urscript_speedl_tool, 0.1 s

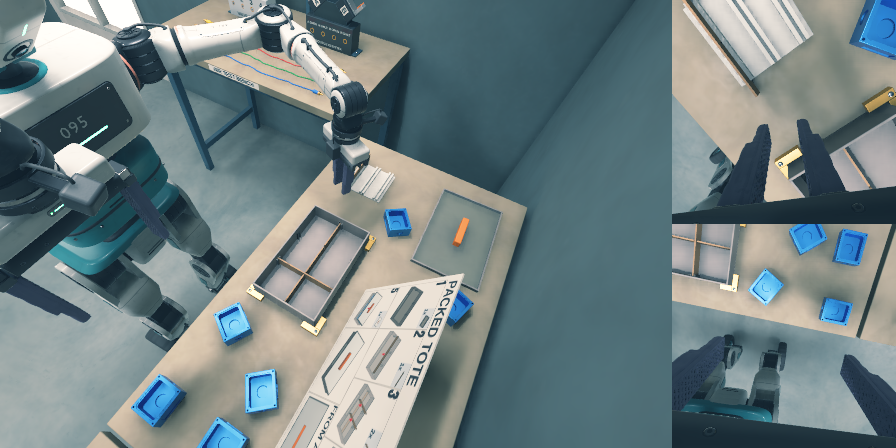R -276 408 194, 0 100 0, -46 0 -89, 128. L 44 660 574, 0 100 -1, 54 -1 -84, 30. Base. Camera 1629, 4 83 56, 100 -4 0

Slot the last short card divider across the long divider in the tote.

speedl(in_tool([0.000, 0.000, 0.000, 0.00, 0.00, 0.00]), a=5) # right
rq_move(0) # right
speedl(in_tool([0.143, -0.071, 0.011, -0.03, -0.02, -0.69]), a=5) # left
rq_move(196) # left
set_base([0.000, 0.000, 0.00])
